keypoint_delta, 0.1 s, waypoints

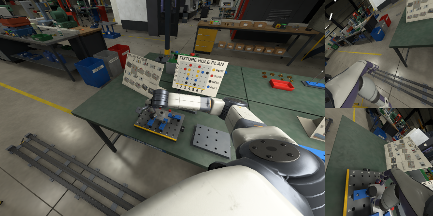R -64 508 442, 6 100 5, -52 -1 86, 46, tips 15 16 125, 24 77 126, 6 77 126, -10 41 64, -22 40 58. L -579 280 24, 0 100 0, 47 0 -88, 96, tips 15 12 123, 21 -106 124, 4 -106 125, -13 -107 122, -28 -104 102. Base. Head -28 47. Camera 1496, 0 73 69, 100 0 0

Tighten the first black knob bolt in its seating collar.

R504503505494501489485502494t500500500i500500500m500500500r500499502l500500500 L500501500 B500500500 E502500
